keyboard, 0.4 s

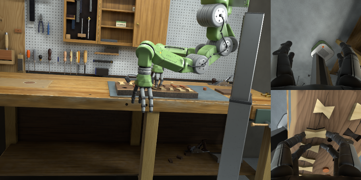R 178 364 1872, 1 100 0, -39 1 92, 51, tips 18 -34 147, 18 33 147, -18 20 145, -18 -20 144. L 55 333 1186, 1 100 0, -32 0 95, 126, tips 18 74 147, 18 -74 147, -18 -74 147, -18 74 147. Base. Camera 1315, 2 22 98, 100 -8 0

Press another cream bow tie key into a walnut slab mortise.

R> a1 f11 x14 thumb 0 -2 1 index 0 4 2 middle 0 3 1 ring 0 -3 1
